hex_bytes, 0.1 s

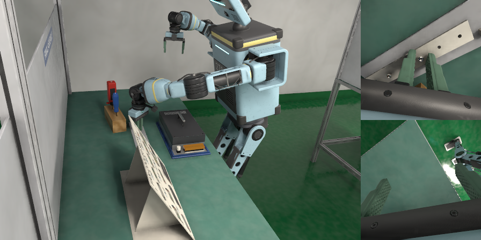R -12 525 1956, 0 100 0, 100 0 -6, 103. L -169 780 1365, 0 100 0, -48 0 -88, 18. Base. Camera 806, 3 46 89, 100 -6 0

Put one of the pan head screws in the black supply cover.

8008008008008008000F5800800800800800800FFF800800800
